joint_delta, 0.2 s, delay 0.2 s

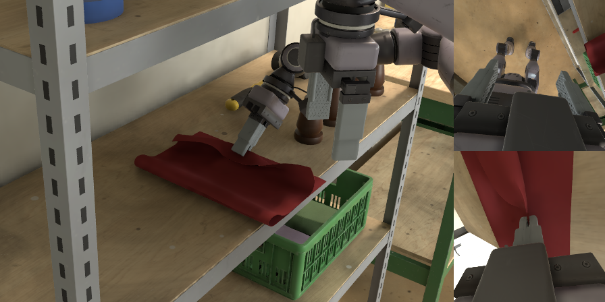R joints 75 103 -85 97 -56 51 -151, 399 -525 979, 55 35 -76, -55 -53 -64, 2. L joints 142 -14 -116 46 -29 103 -125, 399 -57 1263, 0 0 -100, 0 -100 0, 94. Torso joints 390. Camera 664 623 1621, -18 -86 -48, -98 18 5

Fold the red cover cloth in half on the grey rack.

R512508483493509506480498 L500499500497500502499500
